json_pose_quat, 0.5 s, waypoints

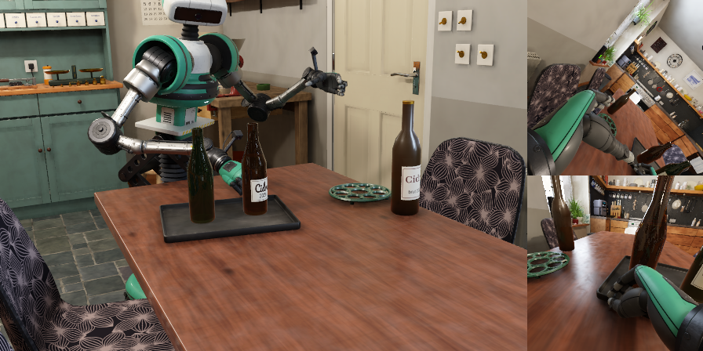R 469 -391 775, 60 18 -78, 59 -75 29, 0, tips 15 40 124, 22 52 125, 6 56 127, -10 43 56, -22 42 50. L 541 51 1051, -3 -99 -13, -100 4 -3, 96, tips 15 12 123, 21 -106 124, 4 -106 125, -13 -107 122, -28 -104 102. Camera 1049 -1852 1238, -35 90 -25, 93 36 -3
{"right": {"position": [0.469, -0.391, 0.775], "rotation": [0.032, 0.876, 0.352, 0.329], "gripper": 0.000, "thumb": [0.015, 0.040, 0.124], "index": [0.022, 0.052, 0.125], "middle": [0.006, 0.056, 0.127], "ring": [-0.010, 0.043, 0.056], "little": [-0.022, 0.042, 0.050]}, "left": {"position": [0.541, 0.051, 1.051], "rotation": [0.466, 0.514, -0.549, 0.467], "gripper": 0.096, "thumb": [0.015, 0.012, 0.123], "index": [0.021, -0.106, 0.124], "middle": [0.004, -0.106, 0.125], "ring": [-0.013, -0.107, 0.122], "little": [-0.028, -0.104, 0.102]}}

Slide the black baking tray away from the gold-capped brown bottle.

{"right": {"gripper": 0.022, "thumb": [0.015, 0.028, 0.125], "index": [0.023, 0.067, 0.126], "middle": [0.006, 0.066, 0.126], "ring": [-0.010, 0.041, 0.062], "little": [-0.021, 0.040, 0.055]}, "left": {"position": [0.541, 0.051, 1.050]}}
